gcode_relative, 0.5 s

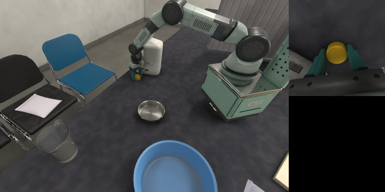R 439 -410 17, 0 0 -100, 93 38 0, 49. Camera 593 459 651, -17 -71 -69, -97 23 0

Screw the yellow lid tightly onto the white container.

G91 G1 X0.1 Y0.0 Z18.9 A0.0 B0.0 C1.6 S36.7
